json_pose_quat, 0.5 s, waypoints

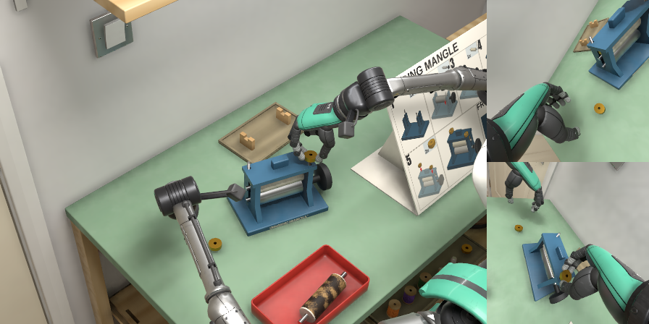R 561 40 967, 0 0 -100, 92 39 0, 19, tips 14 29 124, 23 62 125, 6 64 125, -10 43 56, -22 42 51. L 632 311 903, 0 0 -100, -82 57 0, 56, tips 15 -11 124, 21 -82 126, 4 -82 125, -13 -83 121, -28 -85 109. Base. Camera -108 850 1967, 52 -49 -70, -68 -74 1
{"right": {"position": [0.561, 0.040, 0.967], "rotation": [0.000, 0.553, 0.833, 0.001], "gripper": 0.019, "thumb": [0.014, 0.029, 0.124], "index": [0.023, 0.062, 0.125], "middle": [0.006, 0.064, 0.125], "ring": [-0.010, 0.043, 0.056], "little": [-0.022, 0.042, 0.051]}, "left": {"position": [0.632, 0.311, 0.903], "rotation": [0.000, 0.466, -0.885, 0.000], "gripper": 0.056, "thumb": [0.015, -0.011, 0.124], "index": [0.021, -0.082, 0.126], "middle": [0.004, -0.082, 0.125], "ring": [-0.013, -0.083, 0.121], "little": [-0.028, -0.085, 0.109]}, "base": [0.000, 0.000, 0.000]}

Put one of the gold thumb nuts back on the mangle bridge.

{"right": {"position": [0.561, 0.040, 0.964], "gripper": 0.004, "thumb": [0.015, 0.045, 0.119], "index": [0.022, 0.056, 0.123], "middle": [0.006, 0.053, 0.120], "little": [-0.021, 0.042, 0.051]}, "left": {"position": [0.631, 0.310, 0.903], "ring": [-0.013, -0.082, 0.121]}}
